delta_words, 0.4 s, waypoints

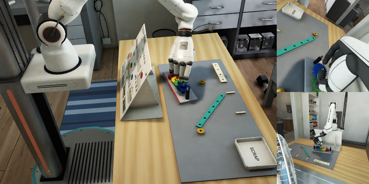R 173 746 1004, 2 100 -4, -25 -4 -97, 10, tips 24 44 155, 25 89 157, 9 62 105, -14 57 93, -31 55 84. Base. Camera 842, -5 63 78, 100 7 0

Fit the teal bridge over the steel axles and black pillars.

R right 39 down 1 near 43 ccw 25 tipleft 1 open 7t500494500i499505500m500500500r500500500l501501499
